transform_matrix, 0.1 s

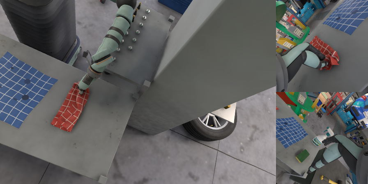R 404 23 1200, 0 0 -100, 100 0 0, 81, tips 13 -10 103, 18 89 104, 3 90 105. L 469 515 897, 2 -9 -100, -99 14 -3, 0, tips 13 -29 105, 18 -42 105, 4 -42 105. Camera 775 655 1765, -43 11 -90, -33 90 27
right matrix: 0.001 1.000 -0.004 0.404 1.000 -0.001 -0.002 0.023 -0.002 -0.004 -1.000 1.200; gripper: 0.081; thumb: 0.013 -0.010 0.103; index: 0.018 0.089 0.104; middle: 0.003 0.090 0.105
left matrix: -0.139 -0.990 0.018 0.469 -0.987 0.137 -0.088 0.515 0.085 -0.030 -0.996 0.897; gripper: 0.000; thumb: 0.013 -0.029 0.105; index: 0.018 -0.042 0.105; middle: 0.004 -0.042 0.105

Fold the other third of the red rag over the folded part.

left matrix: -0.129 -0.992 0.009 0.468 -0.988 0.128 -0.089 0.516 0.088 -0.021 -0.996 0.894; thumb: 0.014 -0.042 0.100; index: 0.017 -0.035 0.102; middle: 0.004 -0.040 0.103
